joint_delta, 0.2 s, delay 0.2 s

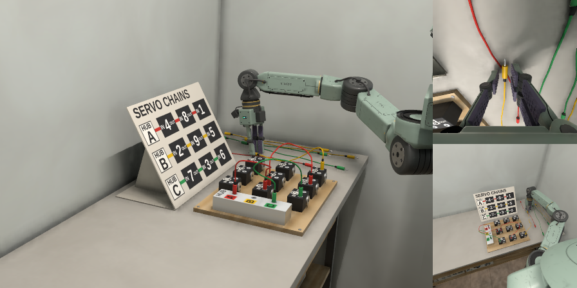R joints 57 104 -95 68 -70 100 27, 763 -230 26, -17 5 -98, -28 -96 0, 22. Torso joints 599. Base. Camera 175 1448 604, 38 -87 -30, -91 -41 3

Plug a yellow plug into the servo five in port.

R502499500505499497503500 B500500500
